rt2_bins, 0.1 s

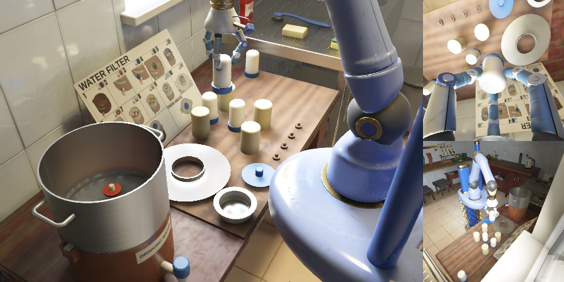R 514 -68 297, 0 0 -100, 54 84 0, 44, tips 0 -30 146, 25 15 146, -27 16 146. Base. Camera -144 671 805, 54 -57 -62, -73 -68 -1

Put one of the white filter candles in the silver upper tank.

0 126 135 138 128 128 141 202 128 128 128 128 128 128 128 128 128 128 128 128
